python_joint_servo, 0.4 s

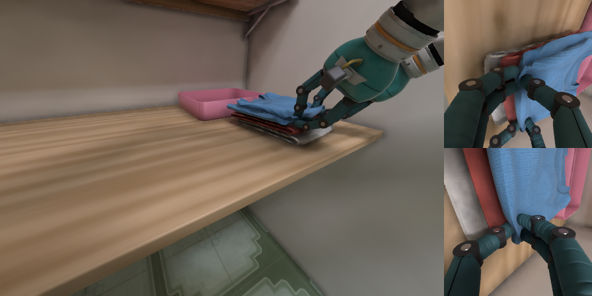R joints 85 89 -76 110 84 -19 8, 597 -241 862, 59 50 -63, 51 37 77, 3, tips 0 -13 146, 12 6 147, -12 8 149. L joints 140 -1 -110 71 -92 77 135, 508 -157 859, 56 25 -79, 63 48 61, 0, tips 0 10 147, 12 -7 147, -12 -6 148. Torso joints 398. Base. Head 2 28. Camera 188 4 952, 88 3 -47, 3 -100 0
right.servo_j([1.476, 1.552, -1.320, 1.916, 1.468, -0.330, 0.144])
right.gripper.move(0.003)
right.move_thumb(0.000, -0.013, 0.146)
right.move_index(0.012, 0.006, 0.147)
right.move_middle(-0.012, 0.008, 0.149)
left.servo_j([2.436, -0.018, -1.916, 1.231, -1.601, 1.339, 2.358])
left.gripper.move(0.000)
left.move_thumb(0.000, 0.010, 0.147)
left.move_index(0.012, -0.007, 0.147)
left.move_middle(-0.012, -0.006, 0.148)
torso.move(0.398)
base.move(0.000, 0.000, 0.000)
head.move(0.034, 0.489)

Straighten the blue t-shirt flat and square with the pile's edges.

right.servo_j([1.479, 1.554, -1.322, 1.914, 1.488, -0.344, 0.129])
right.gripper.move(0.000)
right.move_thumb(0.000, 0.009, 0.136)
right.move_index(0.012, -0.010, 0.140)
right.move_middle(-0.012, -0.012, 0.140)
left.servo_j([2.435, -0.019, -1.913, 1.232, -1.597, 1.338, 2.357])
left.move_thumb(0.000, -0.011, 0.136)
left.move_index(0.012, 0.008, 0.140)
left.move_middle(-0.012, 0.011, 0.139)
base.move(0.000, 0.000, -0.001)
head.move(0.033, 0.489)
